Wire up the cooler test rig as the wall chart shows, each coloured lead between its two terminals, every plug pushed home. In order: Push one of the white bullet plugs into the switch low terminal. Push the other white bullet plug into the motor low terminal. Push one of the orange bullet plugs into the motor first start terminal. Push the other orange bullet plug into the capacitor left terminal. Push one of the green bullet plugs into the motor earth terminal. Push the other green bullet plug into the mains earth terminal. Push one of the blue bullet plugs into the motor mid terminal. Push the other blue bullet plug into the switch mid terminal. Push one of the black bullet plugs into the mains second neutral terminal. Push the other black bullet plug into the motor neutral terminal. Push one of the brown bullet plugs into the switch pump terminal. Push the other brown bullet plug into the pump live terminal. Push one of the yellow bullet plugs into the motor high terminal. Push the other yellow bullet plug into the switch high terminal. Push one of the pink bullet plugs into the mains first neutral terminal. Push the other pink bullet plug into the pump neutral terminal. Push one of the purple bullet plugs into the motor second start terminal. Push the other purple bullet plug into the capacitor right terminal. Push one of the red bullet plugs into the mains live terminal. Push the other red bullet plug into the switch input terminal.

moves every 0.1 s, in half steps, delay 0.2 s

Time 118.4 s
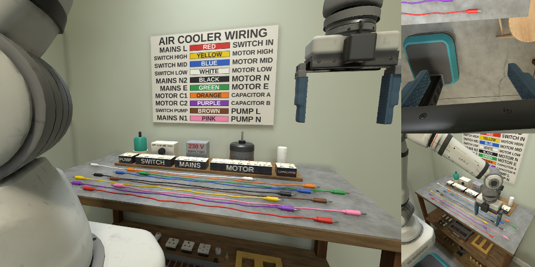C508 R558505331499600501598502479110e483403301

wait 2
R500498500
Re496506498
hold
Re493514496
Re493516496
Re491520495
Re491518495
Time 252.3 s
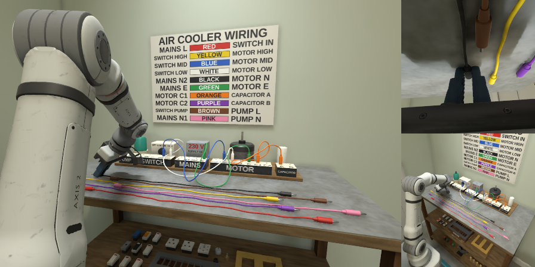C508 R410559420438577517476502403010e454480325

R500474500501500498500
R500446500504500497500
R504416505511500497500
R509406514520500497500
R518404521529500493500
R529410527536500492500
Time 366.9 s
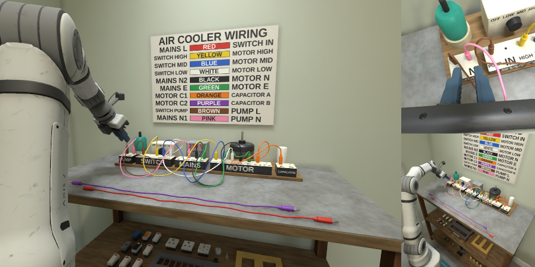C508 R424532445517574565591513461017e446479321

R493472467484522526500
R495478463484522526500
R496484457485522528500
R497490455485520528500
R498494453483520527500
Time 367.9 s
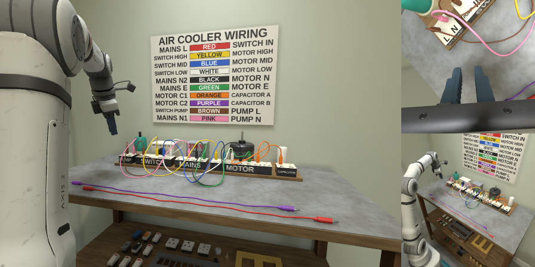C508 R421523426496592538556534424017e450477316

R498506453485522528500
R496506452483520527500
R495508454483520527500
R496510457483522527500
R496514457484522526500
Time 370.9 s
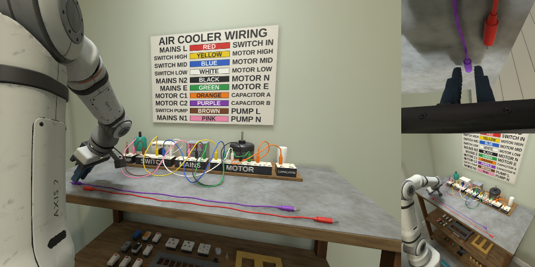C508 R403556401439577517476502403017e454475307

R500504500
hold
R500500500500500500483
hold
R500500500
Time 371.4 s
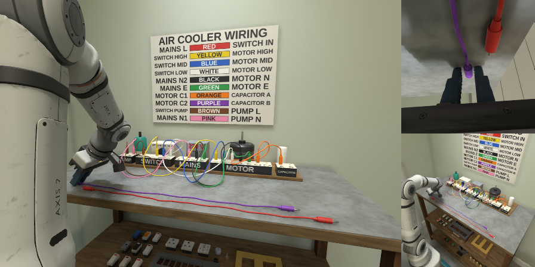C508 R403558401439577517476502403017e454475308

hold
hold
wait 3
R500474500
R500444500503500499500
R506418506513500498500
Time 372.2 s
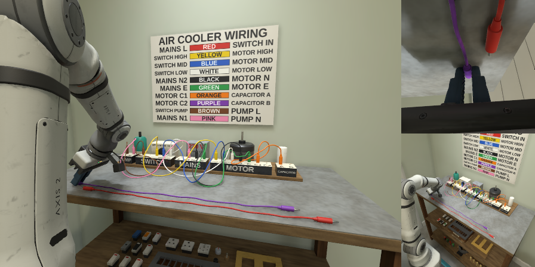C508 R403558401439577517476502403010e454475308

R512410516523500494500
R525414525532500492500
R537424529536500492500
R552432534539500491500
R564436536539500491500
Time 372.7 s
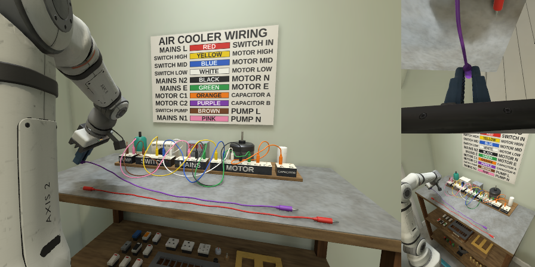C508 R405540404441576528476517404010e456474299

R581440536540500489500
R590446534539500491500
R601452531537502490500
R607464529537502490500
R612476523535500489500
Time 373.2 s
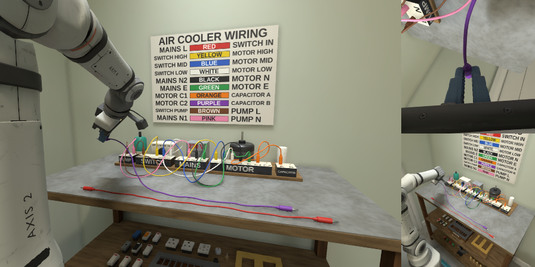C508 R423523412447566553479550416010e457473290

R615486522534500487500
R617492523532500483500
R618498522530500477500
R611500521526498473500
R604500517523498469500
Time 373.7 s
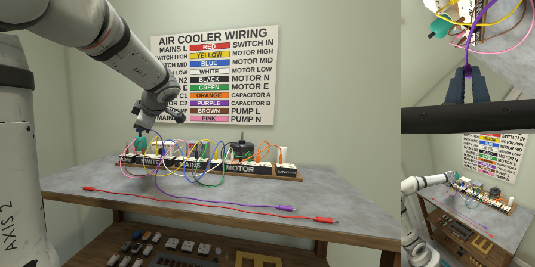C508 R452517418453552571486575436010e457473289

R597500513521496466500
R595502509517496464500
R592500506512496461500
R594500502507496461500
R597498501505494462500
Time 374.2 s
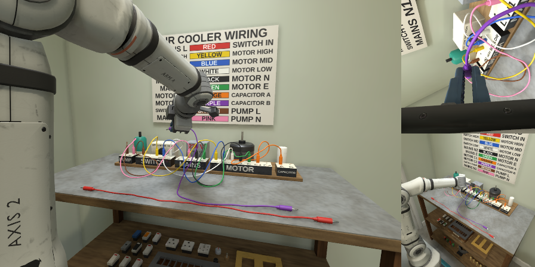C508 R478518422464548580511587452010e459473294

R599500501500496462500
R601500502496498461500
R601498502494500460500
R604500501491500461500
R602500500491500461500
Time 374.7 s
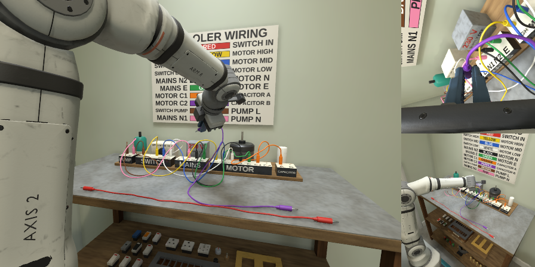C508 R503518422479556580542579455010e464474300

R602498500491500461500
R599498501491498461500
R594498502491496461500
R587498503491492461500
R577498505493490462500
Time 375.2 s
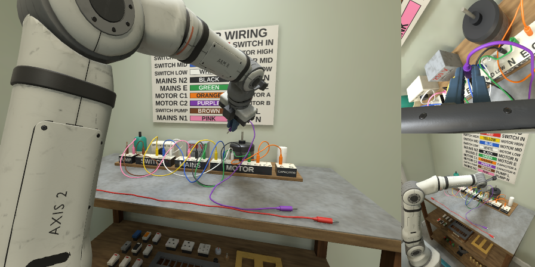C508 R529518422499566575566557451010e472476308

R570500505493490462500
R562500506496488461500
R555500507496488461500
R551502507496486464500
R544510507498484465500
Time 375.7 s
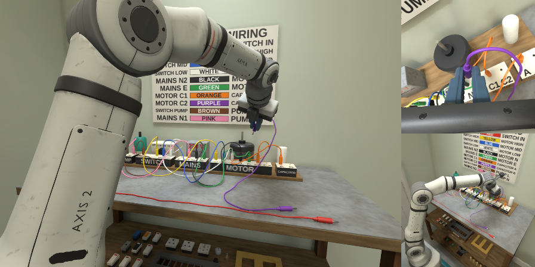C508 R549518424515569571585527455010e478478314

R536536505500478470500
R520564504500476479500
R512582504499482488500
R502582501
R498568499
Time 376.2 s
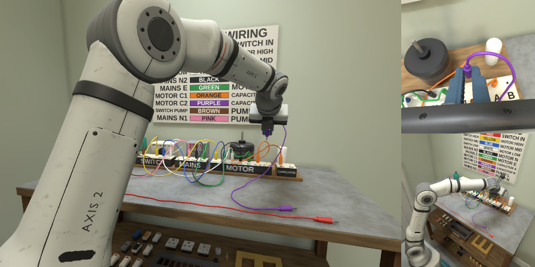C508 R560525425521564573596502471010e483480316

R500552500
R500530500
R501512498500498500500
hold
R500498500
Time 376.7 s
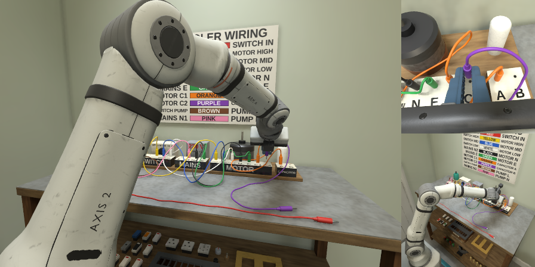C508 R560541425520564574597500474010e485481318

hold
hold
hold
R500498500
hold
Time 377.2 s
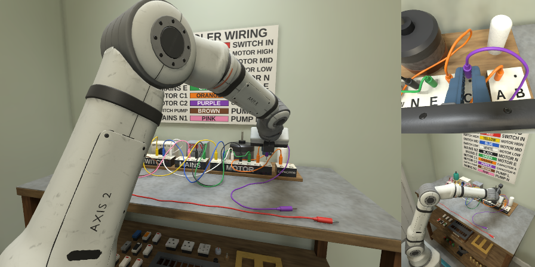C508 R560541425520564574597500475010e485481318

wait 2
R500502500
R501506498
R502510496
R501512498
R501512498
R500512500
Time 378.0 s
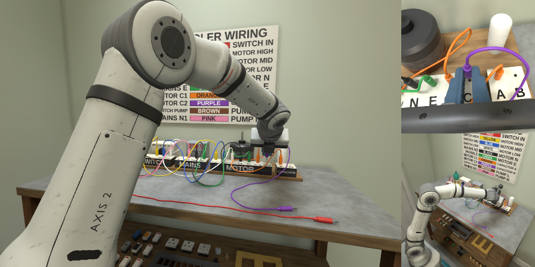C508 R560542425520564574597500475010e485481318

R501512498
R500512500
R500512500
R500514500
R500516500
